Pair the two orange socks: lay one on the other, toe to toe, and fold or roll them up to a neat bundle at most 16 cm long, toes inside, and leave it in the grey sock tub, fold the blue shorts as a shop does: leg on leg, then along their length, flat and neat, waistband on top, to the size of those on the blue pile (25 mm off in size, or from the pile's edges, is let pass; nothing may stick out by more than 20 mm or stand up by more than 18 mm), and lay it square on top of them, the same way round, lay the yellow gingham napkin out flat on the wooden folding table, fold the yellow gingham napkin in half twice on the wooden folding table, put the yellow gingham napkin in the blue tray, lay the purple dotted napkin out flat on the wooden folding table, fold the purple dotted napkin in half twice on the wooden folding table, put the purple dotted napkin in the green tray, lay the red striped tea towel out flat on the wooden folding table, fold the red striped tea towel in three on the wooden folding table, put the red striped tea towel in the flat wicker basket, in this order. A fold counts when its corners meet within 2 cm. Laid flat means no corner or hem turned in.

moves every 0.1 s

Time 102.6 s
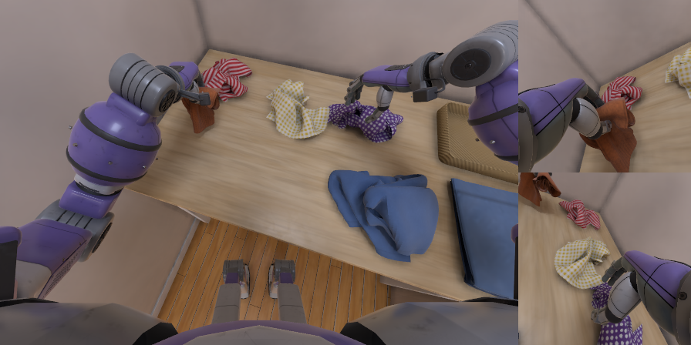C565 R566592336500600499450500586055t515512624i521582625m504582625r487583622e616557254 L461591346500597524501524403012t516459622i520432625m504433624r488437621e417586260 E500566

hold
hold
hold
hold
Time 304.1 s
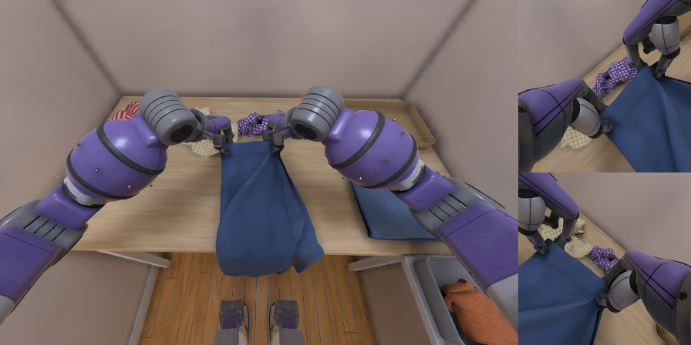C557 R511597335493600501474498597001t516538623i524555625m506555624r490543556e584574278 L477597333507600500474502403000t516460623i523446625m506447624r490457556e410577268 E500557

R500476492505500501500m499492496 L499475494506499499500
R500484494503500501500 L499483496504500499500
R500491497 L500491498
R500497499501500500500
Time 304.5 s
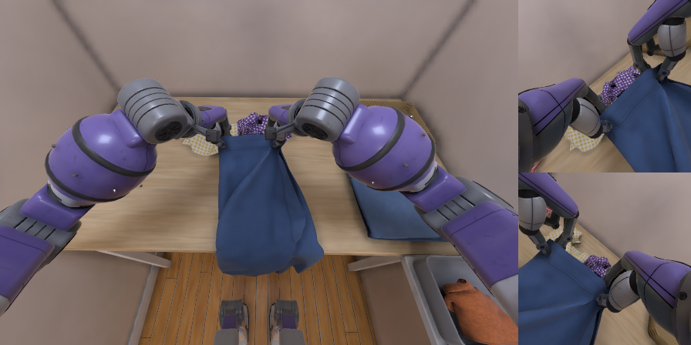C557 R511589332491599506475492596001t516539623i524555625m506555624r490543556e586573278 L477590331509599507475509404000t516460623i523446625m506447624r490457556e408575268 E500557

Ri497488495
hold
hold
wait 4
R500493501502500500500 L499492501502500500500
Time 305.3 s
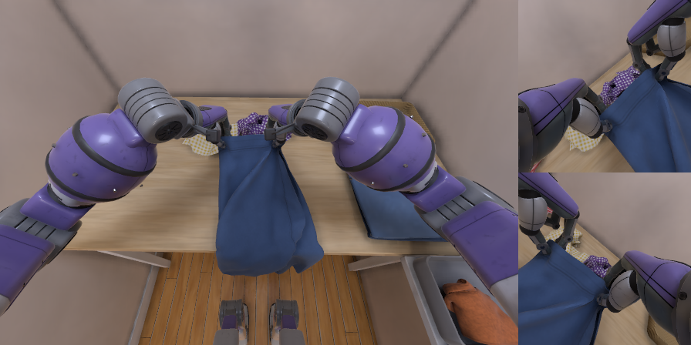C557 R511589332491599507475491596001t516539623i523555625m506555624r490543556e585573278 L477590331509599506475509404000t516460623i523446625m506447624r490457556e409575268 E500557

R500484502505500500500e502493505 L499483502505500500500
R500474502508500500500e502490507 L500474502508500500500
R500467503509501500500e501490508 L500468503510500500500
R500464503510501500500e499489509 L500465504511500500500
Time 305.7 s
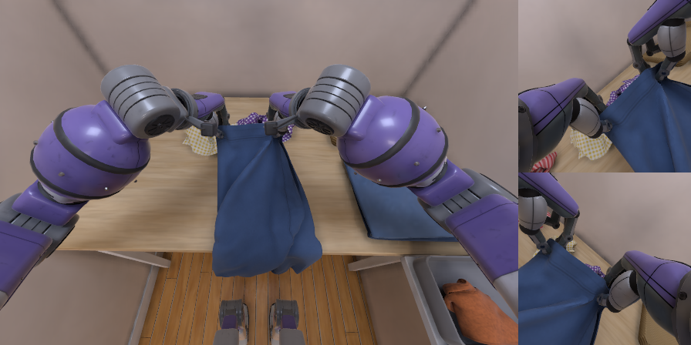C557 R511579334491598517475481595001t516539623i523555625m506555624r490543556e586570281 L477580333509598517475519405000t516460623i523446625m506447624r490457556e408573270 E500557

R500464504511500500500e500489509 L500464504511500500500
R501464504511500500500t502519493 L500464504510500500500
R501463503511500500500 L501464504510500500500
R501464503510500500500 L500465504511500500500e500488511
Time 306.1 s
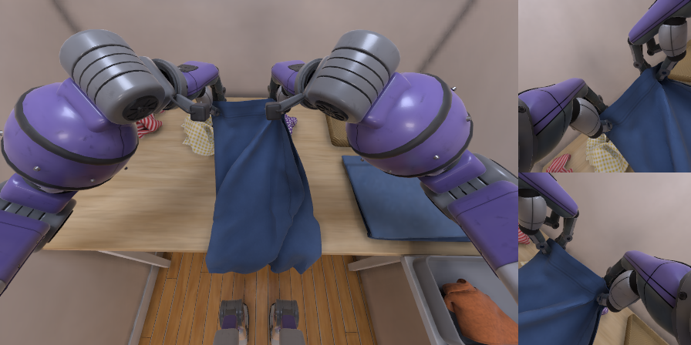C557 R511563336491594533475466591001t516539623i523555625m506555624r490543556e585565285 L477564335509594532475533409000t516460623i523446625m506447624r490457556e408569274 E500557

R500465503510500500500 L500465503511500500500e499487511
R500463502510500500500t502519492i498487495m500491495 L500464502510500500500
R500462502510500500500 L500463501510500500500
R500463501509500500500 L500463501509500500500
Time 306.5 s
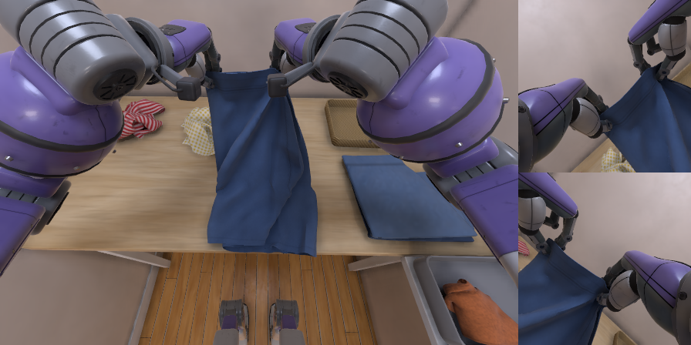C557 R511548337491588546475453585001t516539623i524555626m506556624r490543556e584559289 L477548336509588546475547415000t516460623i523446626m506447624r490457556e409563279 E500557

R499464500509500500500e497482510 L500463501509500500500
R500464500509500500500e498481509 L500464500509500500500
R500466500509500500500e497483509 L500465500508500500500
R500465500508500500500e496483509 L500464500508500500500
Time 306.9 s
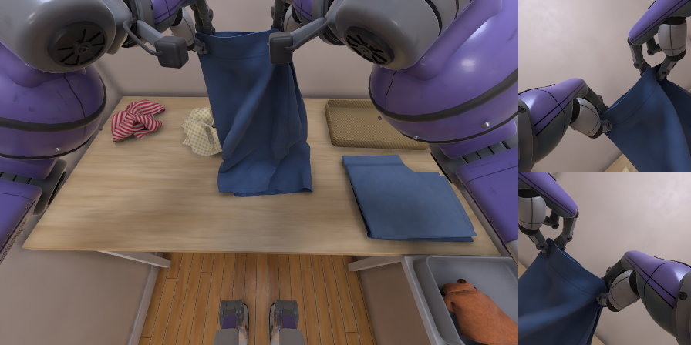C557 R511532338491581557475442578001t516539623i524555626m506556624r490543556e582552293 L477533337508582557475557422000t516460623i523446626m506447624r490457556e410557285 E500557

R500464500508500500500e496481509 L500463500509500500500
R500464499508500500500 L499464499508500500500
R500465498508500500500 L500465499508500500500
R500463497508500500500 L500464498508500500500
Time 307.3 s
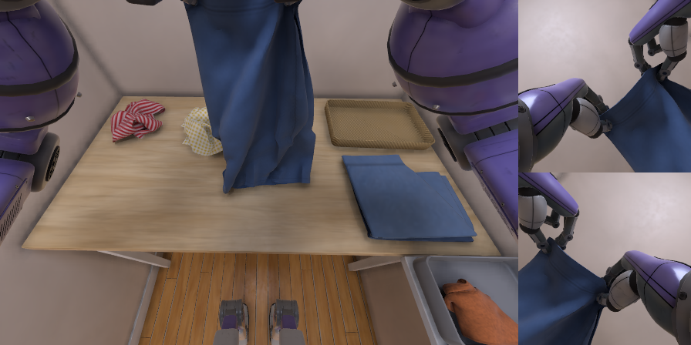C557 R511517338491574566475434571001t516539623i524555626m506556625r490543556e580544297 L477517337508574567474566430000t516460623i523446626m506447624r490457556e412549289 E500557

R500463497508500500500 L500464497508500500500
R500464496508500500500 L500465496508500500500
R500464496508500500500 L501465495508500500500
R500464496508500500500 L501465495507500499500
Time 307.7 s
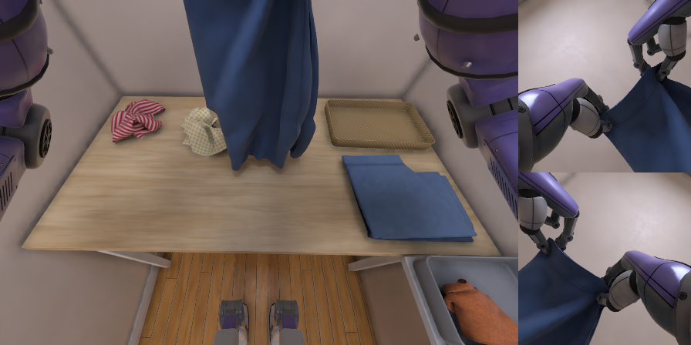C557 R511501337491566574475426563001t516540623i524555626m506556625r490543556e578535300 L477501336508566575474574438000t516460623i523446626m506447624r490457556e415541293 E500557

R500465496508500500500e498478503 L500465496507500499500
R500471497506500500500 L500471497506500500500
R500480498504500500500 L500480498505500500500m499509496
R500489499 L499489499
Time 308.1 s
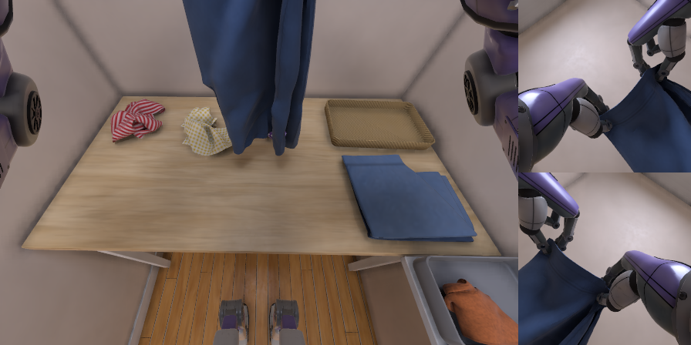C557 R511488336491559580475421556001t516540623i524555626m506556625r490543556e576527301 L477488335508559580475579444000t516460623i523446626m506447624r490457556e417534296 E500557

hold
L500500500
Lt502480492
hold
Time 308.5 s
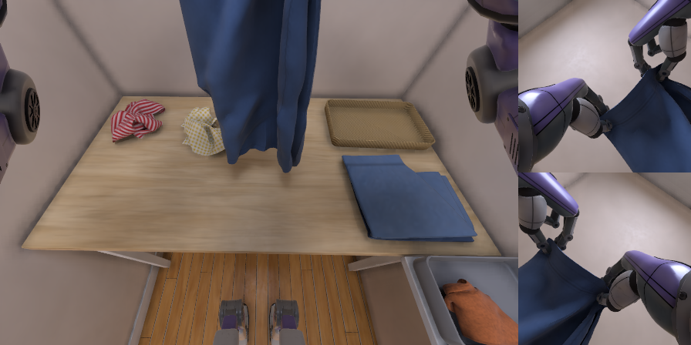C557 R511487336491559580475421555001t516540623i524555626m506556625r490543556e576527301 L477487335509559581475580445000t516460623i523446626m506447624r490457556e417533296 E500557

hold
E500495
E500474
E500444
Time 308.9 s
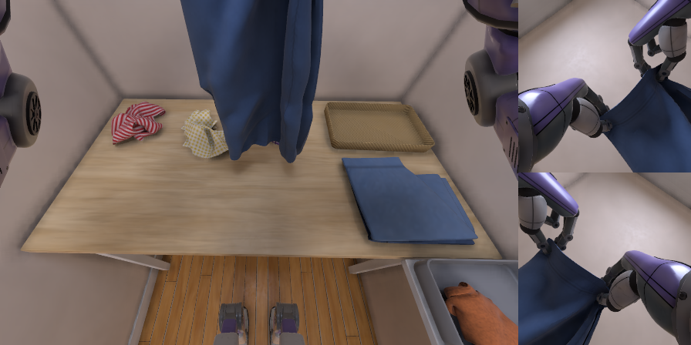C555 R511488335491559580475421555001t516540623i524555626m506556625r490543556e576527300 L477488334509559581475580445000t516459623i523445626m506447625r490457556e417534295 E500556

E500418
E500409
E500424
hold
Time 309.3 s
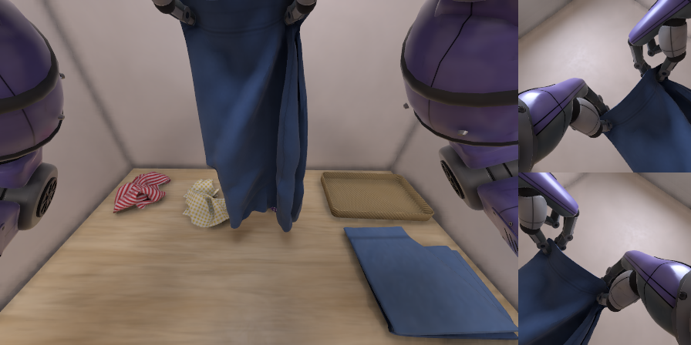C535 R511495331491559580475421555001t516540623i524555626m506556625r490543556e576535296 L477495330509559581475580445000t516459624i523445626m506447625r490457556e417541291 E500536

hold
hold
hold
hold
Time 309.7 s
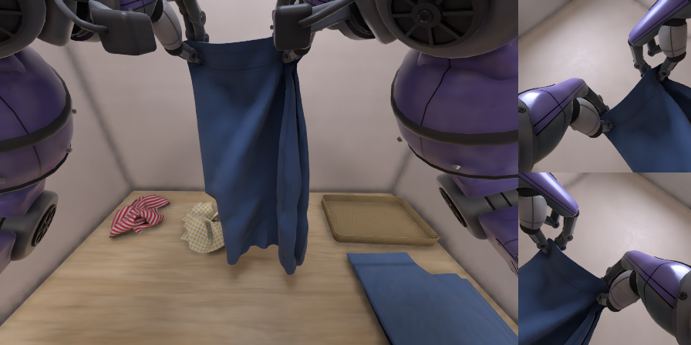C531 R511497330491559580475421555001t516540623i524555626m506556625r490543556e576536296 L477497330509559581475580445000t516459624i523445626m506447625r490457556e417543290 E500532

hold
hold
hold
hold
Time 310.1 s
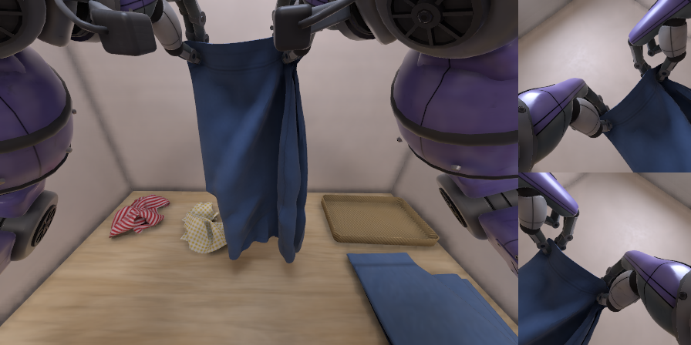C531 R511497330491559580475421555001t516540623i524555626m506556625r490543556e576536296 L477497330509559581475580445000t516459624i523445626m506447625r490457556e417543290 E500532

hold
hold
hold
hold
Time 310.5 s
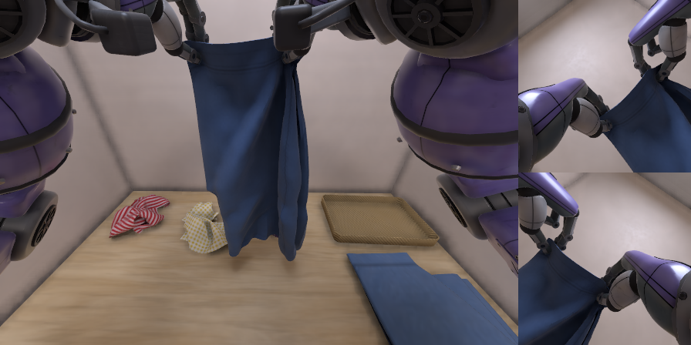C531 R511497330491559580475421555001t516540623i524555626m506556625r490543556e576536296 L477497330509559581475580445000t516459624i523445626m506447625r490457556e417543290 E500532

hold
hold
hold
hold
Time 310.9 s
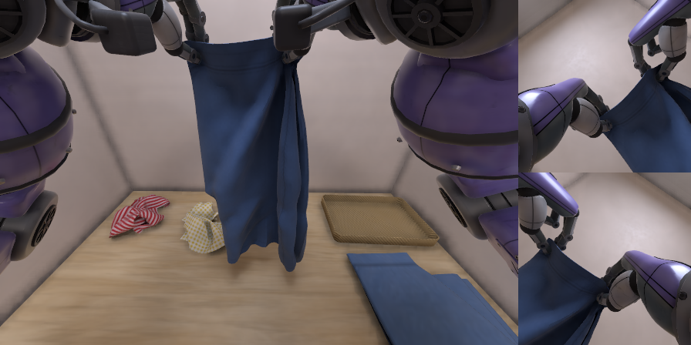C531 R511497330491559580475421555001t516540623i524555626m506556625r490543556e576536296 L477497330509559581475580445000t516459624i523445626m506447625r490457556e417543290 E500532

hold
hold
hold
hold
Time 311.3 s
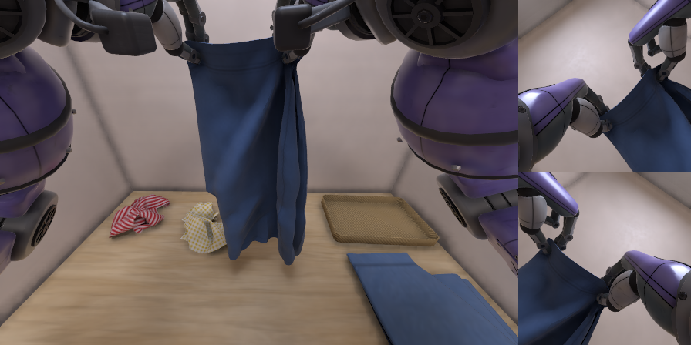C531 R511497330491559580475421555001t516540623i524555626m506556625r490543556e576536296 L477497330509559581475580445000t516459624i523445626m506447625r490457556e417543290 E500532

hold
hold
hold
hold
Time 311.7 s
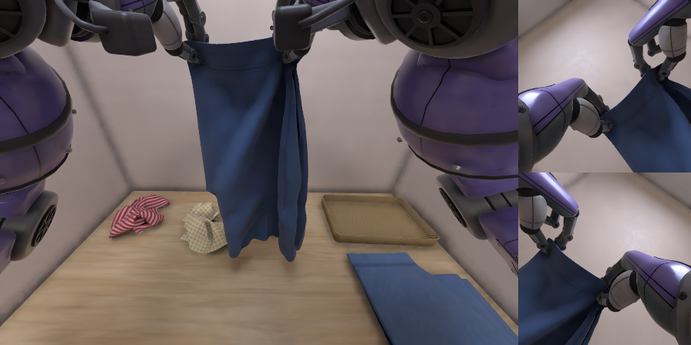C531 R511497330491559580475421555001t516540623i524555626m506556625r490543556e576536296 L477497330509559581475580445000t516459624i523445626m506447625r490457556e417543290 E500532

hold
hold
hold
hold
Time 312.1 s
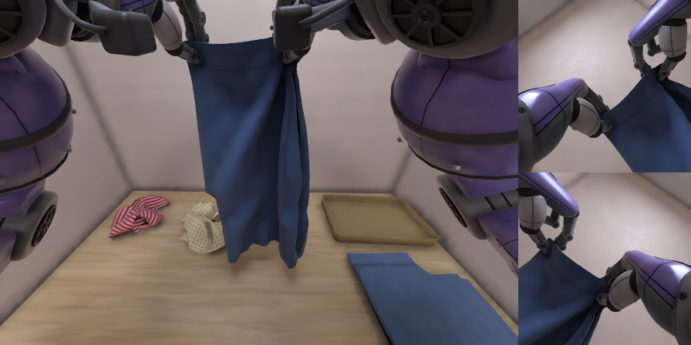C531 R511497330491559580475421555001t516540623i524555626m506556625r490543556e576536296 L477497330509559581475580445000t516459624i523445626m506447625r490457556e417543290 E500532

hold
hold
hold
hold
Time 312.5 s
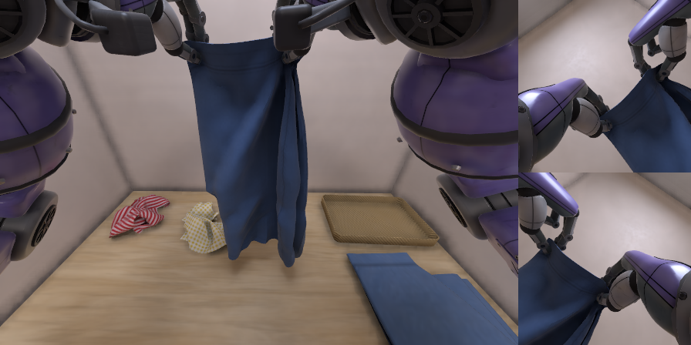C531 R511497330491559580475421555001t516540623i524555626m506556625r490543556e576536296 L477497330509559581475580445000t516459624i523445626m506447625r490457556e417543290 E500532

hold
hold
hold
hold
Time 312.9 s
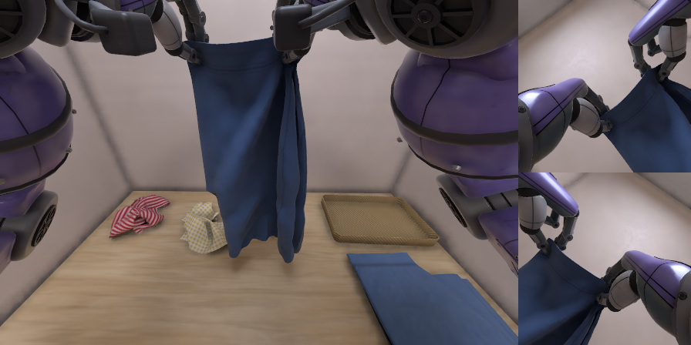C531 R511497330491559580475421555001t516540623i524555626m506556625r490543556e576536296 L477497330509559581475580445000t516459624i523445626m506447625r490457556e417543290 E500532

hold
hold
hold
R500499500 L500500501
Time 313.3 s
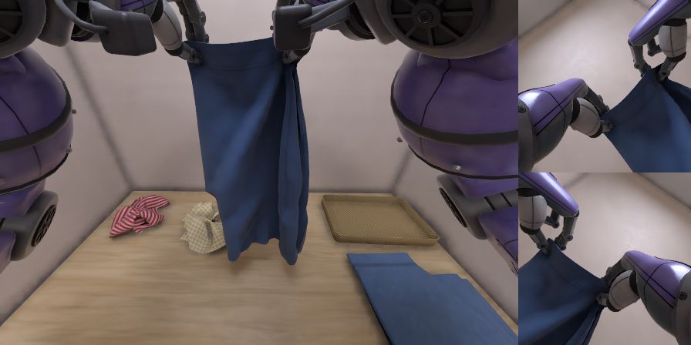C531 R511497330491559580475421555001t516540623i524555626m506556625r490543556e576536296 L477497330509559581475580445000t516459624i523445626m506447625r490457556e417543290 E500532

R501499501 L500500502 B498500500
R501499503 L501500503e498497499 B496501500
R501500504 L501499503 B495501500
R501499505 L500499505 B494501500
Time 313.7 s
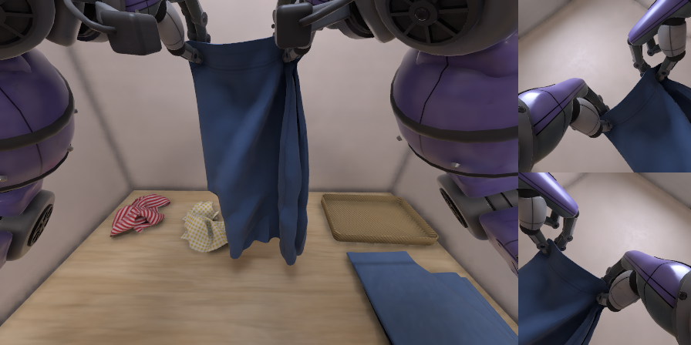C531 R511496332491559580475421555001t516540623i524555626m506556625r490543556e577536295 L477497331508559581475579445000t516459624i523445626m506447625r490457556e416542290 E500532

R501500507 L501499507 B493501500
R502500508 L503500508 B492502500
R502499509 L502500509 B491502500
R502499510 L501500510 B489502500
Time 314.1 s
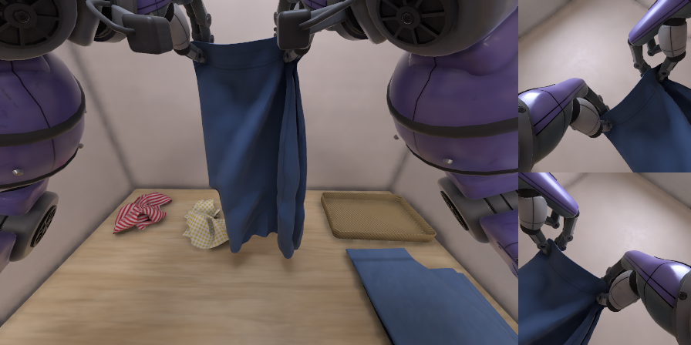C531 R512496335491559580475421556001t516540623i524555626m506556625r490543556e577537295 L478497334509559580475579445000t516459624i523445626m506447625r490457556e417543290 E500532

R502500511 L502500511 B488502500
R503500511 L503500512 B488502500
R503500513 L503499513 B487502500
R503499515 L502500514 B486503500
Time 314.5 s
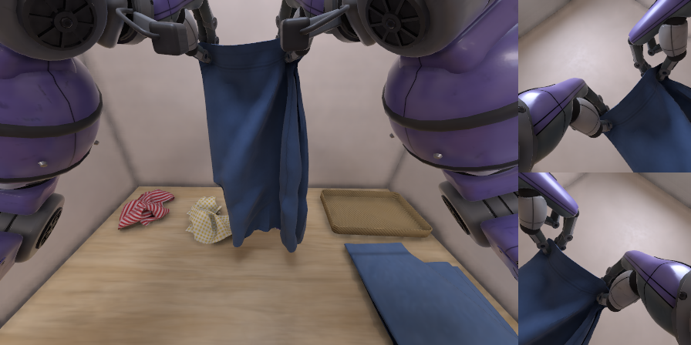C531 R513497340491559580475421556001t516540623i524555626m506556625r490543556e578539295 L479497340508559580475579445000t516459624i523445626m506447625r490457556e418544291 E500532

R502499514 L503499514 B485503501
R502499514 L502499514 B484503501
R503500515 L503500515 B484503500
R504500516501500501500 L504500516 B484503500
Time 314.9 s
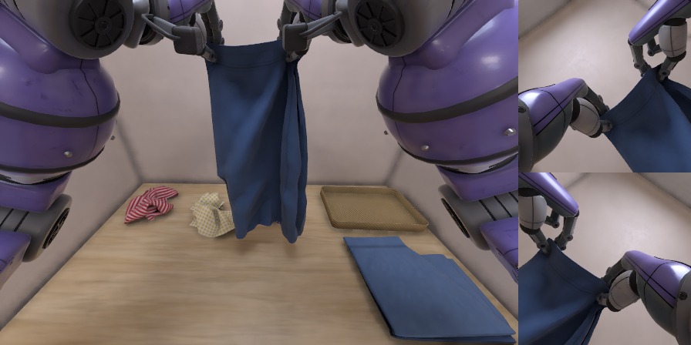C531 R514496347491559580475421556001t516540623i524555626m506556625r490543556e578540295 L480497346508559580475579445000t516459624i523445626m506447625r490457556e420544292 E500532

R503500516e503501498 L503500517 B484503500
R503500517 L503499517 B483503500
R503499516 L503500516 B483503500
R504500516 L503500515 B483503500
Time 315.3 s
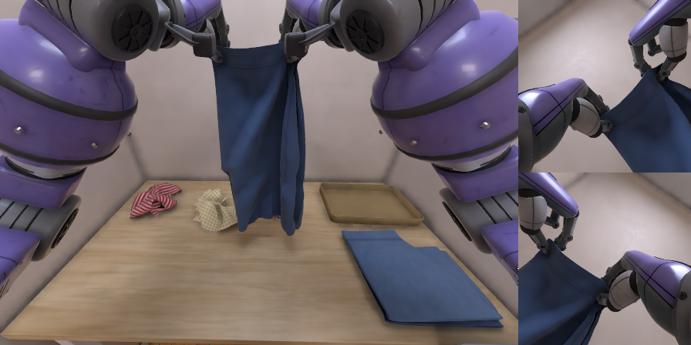C531 R515497355490559580476420555001t516540623i524555626m506556625r490543556e579541294 L482497354508559580475579445000t516459624i523445626m506447625r490457556e422545293 E500532

R504499516 L503499516 B484503500
R503499516 L503500516 B484503500
R502500515 L503500515 B484503500
R502500514 L503499514 B485503500
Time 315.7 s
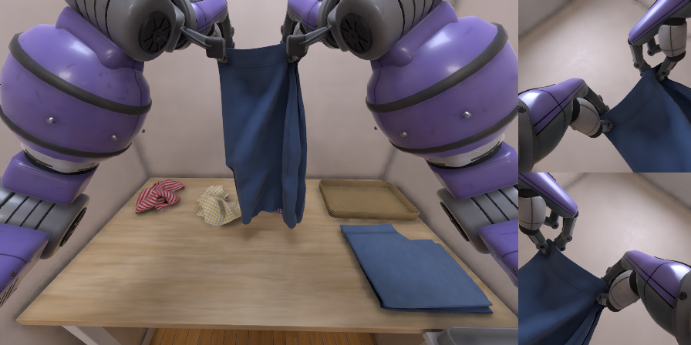C531 R516497361490559580476420555001t516540623i524555626m506556625r490543556e578541294 L483497361508559580475579445000t516459624i523445626m506447625r490457556e425544294 E500532

R503500514 L503499514 B485502500
R503500514 L502500514 B486502500
R503500512 L503501513 B487502501
R502499511 L502500512 B488502501
